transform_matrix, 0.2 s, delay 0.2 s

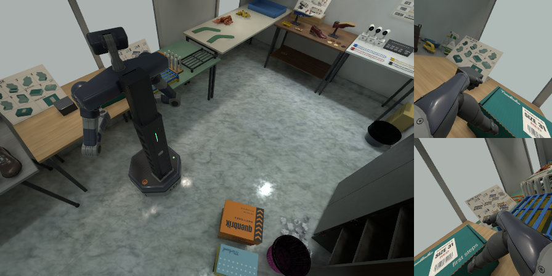R 419 -139 884, 87 34 -35, 43 -87 24, 96, tips 15 -12 123, 21 101 126, 4 106 125, -13 107 122, -28 104 102. L 448 123 883, 79 -50 -36, -60 -77 -24, 96, tips 15 12 123, 21 -106 124, 4 -106 125, -12 -106 122, -28 -104 102. Base. Camera -930 407 1976, 36 -47 -80, -75 -66 5
right matrix: 0.225 0.432 0.873 0.419 0.364 -0.869 0.336 -0.139 0.904 0.242 -0.353 0.884; gripper: 0.096; thumb: 0.015 -0.012 0.123; index: 0.021 0.101 0.126; middle: 0.004 0.106 0.125; ring: -0.013 0.107 0.122; little: -0.028 0.104 0.102
left matrix: 0.155 -0.597 0.787 0.448 -0.402 -0.766 -0.502 0.123 0.902 -0.238 -0.359 0.883; gripper: 0.096; thumb: 0.015 0.012 0.123; index: 0.021 -0.106 0.124; middle: 0.004 -0.106 0.125; ring: -0.012 -0.106 0.122; little: -0.028 -0.104 0.102
base: 0.000 0.000 0.000

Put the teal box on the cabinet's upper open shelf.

right matrix: 0.226 0.434 0.872 0.419 0.365 -0.868 0.337 -0.139 0.903 0.242 -0.354 0.847; thumb: 0.015 -0.013 0.123; index: 0.021 0.106 0.124; ring: -0.013 0.106 0.122
left matrix: 0.155 -0.597 0.787 0.448 -0.401 -0.766 -0.503 0.122 0.903 -0.238 -0.358 0.846; middle: 0.004 -0.107 0.125
